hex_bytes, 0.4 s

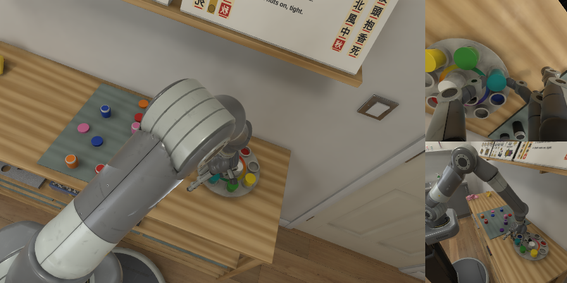R 172 862 423, -1 100 -1, -96 -1 -29, 36, tips 0 -30 176, 30 101 174, 0 29 178, -30 95 176. Base. Camera 926, 16 82 54, 98 -19 0

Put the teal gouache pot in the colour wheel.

800800800800800800A788007998038008AB78A8008678038008F677F800800800
